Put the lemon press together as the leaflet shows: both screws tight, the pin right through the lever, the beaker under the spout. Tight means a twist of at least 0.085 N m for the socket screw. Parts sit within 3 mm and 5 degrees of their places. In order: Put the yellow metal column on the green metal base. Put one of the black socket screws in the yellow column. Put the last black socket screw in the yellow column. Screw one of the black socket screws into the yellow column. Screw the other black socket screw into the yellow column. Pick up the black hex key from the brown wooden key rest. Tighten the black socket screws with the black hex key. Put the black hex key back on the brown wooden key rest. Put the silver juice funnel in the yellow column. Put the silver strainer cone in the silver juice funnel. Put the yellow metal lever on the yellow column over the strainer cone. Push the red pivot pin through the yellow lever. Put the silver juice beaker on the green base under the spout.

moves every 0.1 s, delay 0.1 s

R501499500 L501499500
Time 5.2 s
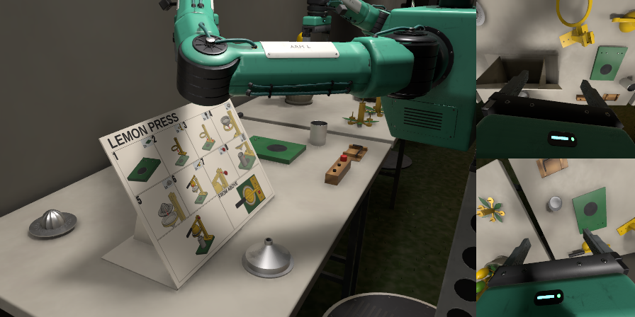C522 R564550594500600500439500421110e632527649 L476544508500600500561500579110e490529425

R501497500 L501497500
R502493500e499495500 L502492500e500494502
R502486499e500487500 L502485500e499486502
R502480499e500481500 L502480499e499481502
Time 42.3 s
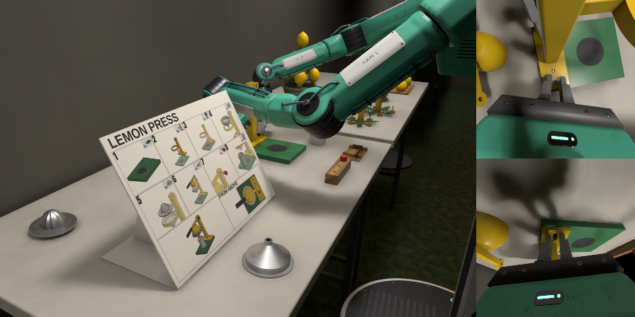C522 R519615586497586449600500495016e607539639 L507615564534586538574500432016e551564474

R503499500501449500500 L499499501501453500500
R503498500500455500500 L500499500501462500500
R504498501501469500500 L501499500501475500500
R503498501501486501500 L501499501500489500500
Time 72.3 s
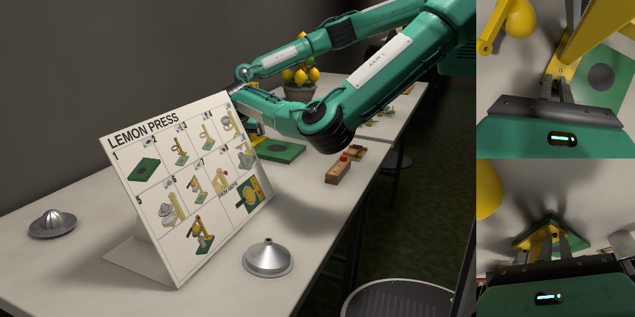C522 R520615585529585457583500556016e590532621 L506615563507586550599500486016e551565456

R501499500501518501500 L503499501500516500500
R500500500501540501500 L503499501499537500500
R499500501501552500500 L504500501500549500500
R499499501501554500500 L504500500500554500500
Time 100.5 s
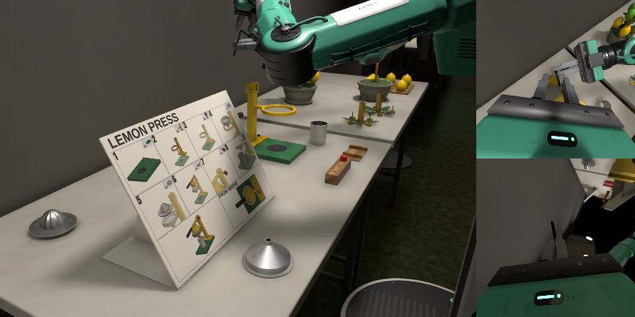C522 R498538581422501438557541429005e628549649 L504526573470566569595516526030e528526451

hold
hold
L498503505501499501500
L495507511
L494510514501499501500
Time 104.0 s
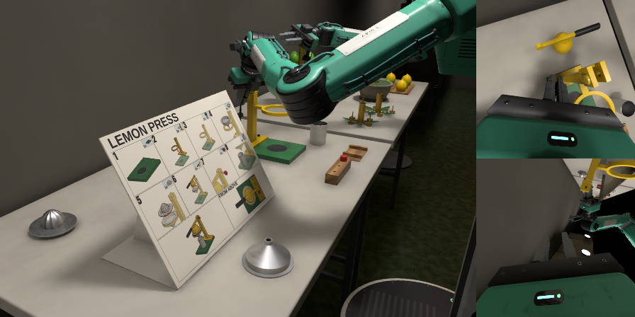C522 R541538626422502438557541429026e677548663 L503584564476588541585499553005e537546451

R534499538 L503520500
R525498524e518497498
R515498513e509500498 L500500498500500500500
R506499505 L500499498
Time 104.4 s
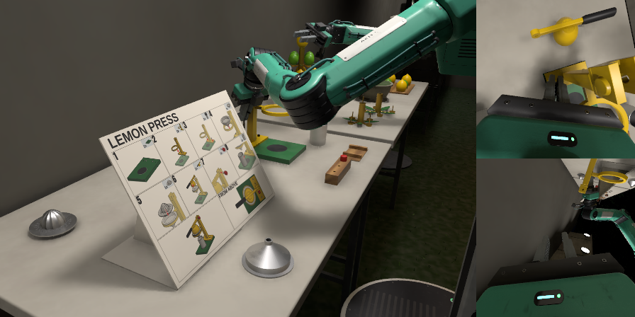C522 R556538643422501438557541429026e691544664 L505594565476590537582498557005e539550454

hold
hold
hold
hold
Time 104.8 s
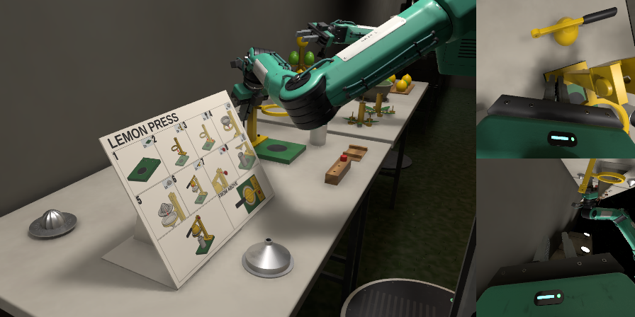C522 R557538644422501438557541429026e692544664 L505594565477590537582498557005e539550454

hold
R501499497 L500498498
hold
hold
L501499498
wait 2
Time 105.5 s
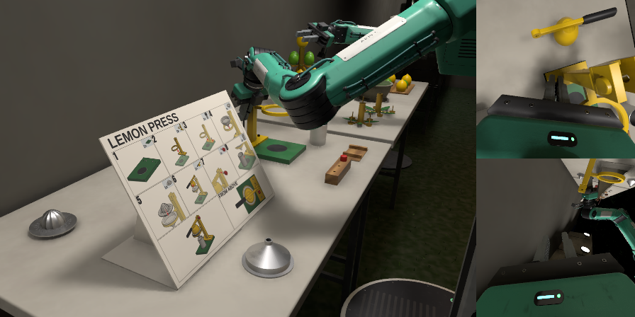C522 R557538644422501438557541429026e693544664 L505594565477590537582498557005e539549454

L500501498499499500500
L500504496499498501500
L500505497
L501504498
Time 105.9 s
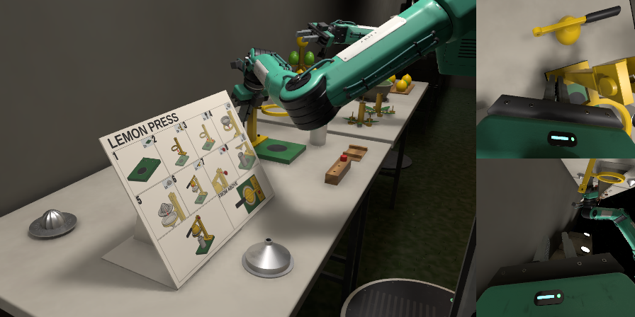C522 R557538644422501438557541429026e693544664 L504595564475590535581500558005e539550454

L501504499
L501504499
L501504498
L501504498
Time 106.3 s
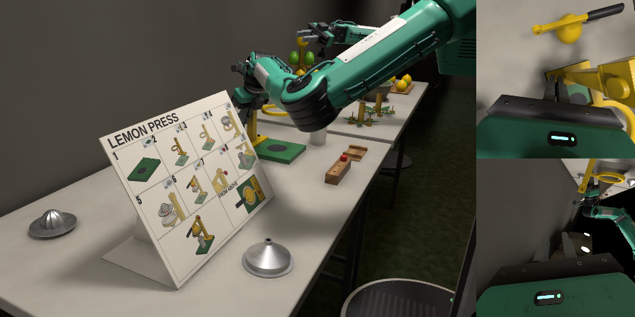C522 R557538644422501438557541429026e693544664 L504597564475590535581500558005e540551454

L500505498
L500504499
L501504499
L501499499
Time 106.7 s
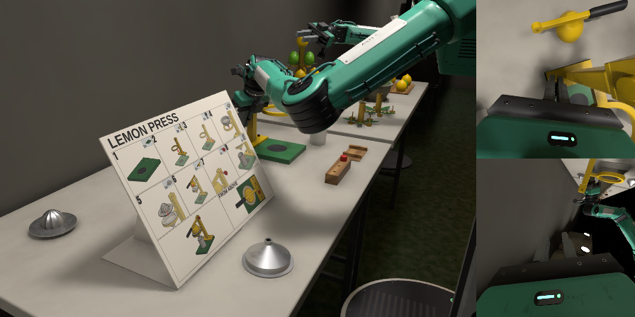C522 R557538644422501438557541429026e692544664 L505599564475590535581500558005e541552454

hold
hold
hold
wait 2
L501499499500501500500
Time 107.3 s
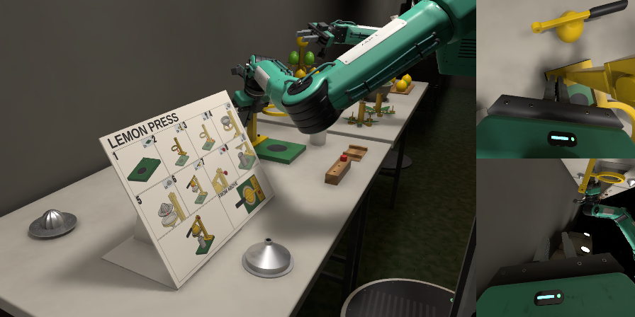C522 R557538644422501438557541429026e692544664 L505599564475590535581500558005e541552454

hold
L501499498500501500500
L501500498
L500501499500501500500
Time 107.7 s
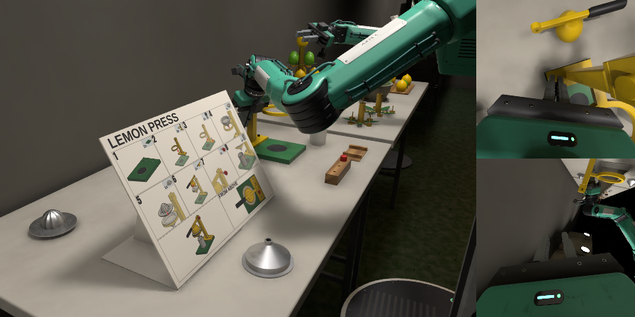C522 R557538644422501438557541429026e692544664 L505599564475590535582500557005e540551454

L500501499500502500500
hold
L500501498
L500501497500501499500
